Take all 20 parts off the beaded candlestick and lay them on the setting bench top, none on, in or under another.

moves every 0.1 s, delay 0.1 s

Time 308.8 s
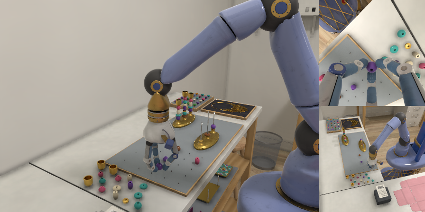C519 R499605413501600501402500521017t500483647i514508646m486507647e566496408

R495524494
R498521498500501501500
R499517500
R500515500
R501514500
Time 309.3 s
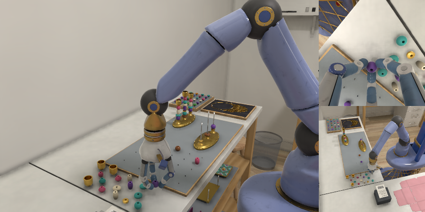C519 R496617411500600500403500525017t500483647i514508646m486507647e558500408

R500514500
R500512500
R500509500
hold
hold
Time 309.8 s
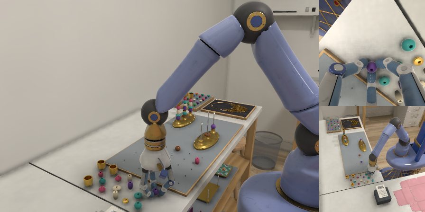C519 R497623411500600500403500525017t500483647i514508646m486507647e554503409

R500500500t500506497i493497497m507497497
hold
Rt500504498i495498498m505497498
Rt500501499i498499499m502499499
Rt500499500i501500500m499500500
